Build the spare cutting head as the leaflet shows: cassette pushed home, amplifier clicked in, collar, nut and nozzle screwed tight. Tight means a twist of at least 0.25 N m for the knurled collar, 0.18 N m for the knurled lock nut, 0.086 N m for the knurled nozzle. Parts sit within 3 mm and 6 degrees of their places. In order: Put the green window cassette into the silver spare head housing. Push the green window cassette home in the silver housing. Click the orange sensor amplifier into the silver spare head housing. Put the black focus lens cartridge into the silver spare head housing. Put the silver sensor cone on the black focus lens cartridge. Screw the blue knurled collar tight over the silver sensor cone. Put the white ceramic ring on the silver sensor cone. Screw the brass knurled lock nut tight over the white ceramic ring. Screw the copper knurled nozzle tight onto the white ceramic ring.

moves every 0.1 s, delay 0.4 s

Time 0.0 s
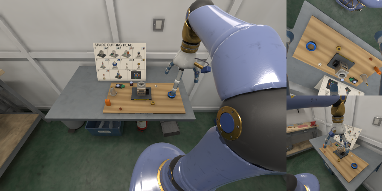C550 R539588347500600500400500494142t500418647i571541647m429541647e536535266

hold
B502504500
B508515500
B515529500
B520540500
B523545500
B524545500
B521540500
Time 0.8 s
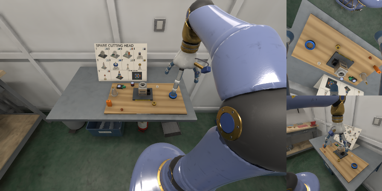C550 R539588347500600500400500494142t500418647i571541647m429541647e539535265

B516531500
B509517500
hold
hold
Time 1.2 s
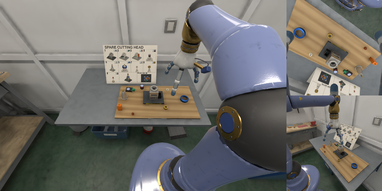C550 R539588347500600500400500494142t500418647i571541647m429541647e537534266

hold
hold
hold
R500501501
